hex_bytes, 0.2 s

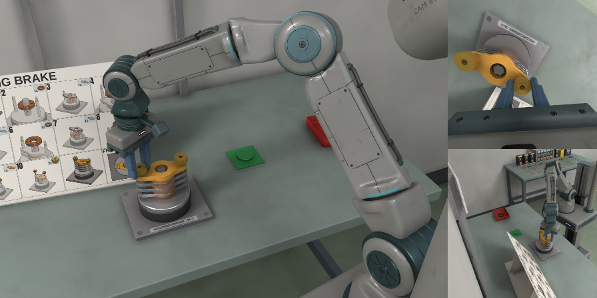R -190 673 804, 0 100 0, -59 0 -81, 29. Camera 1657, -1 61 79, 100 1 0

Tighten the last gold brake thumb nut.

7FF7FB8017ED7F8DB4FFF
